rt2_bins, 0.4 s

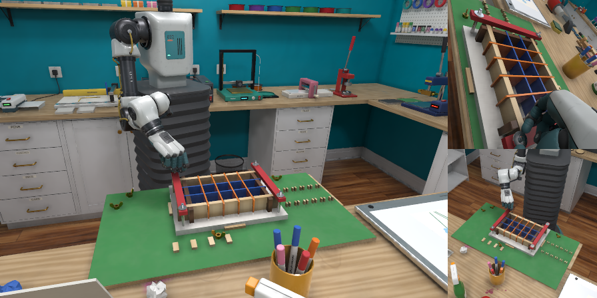R 451 -203 87, 0 0 -100, 90 43 0, 7, tips 17 30 107, 18 62 108, 7 44 67, -10 42 60, -22 41 54. Base. Camera 1221 -538 522, -76 52 -39, 56 83 2

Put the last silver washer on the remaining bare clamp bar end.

0 128 128 124 128 128 128 244 128 128 128 127 129 128 128 128 128 128 128 128 128 128 128 128 128 128
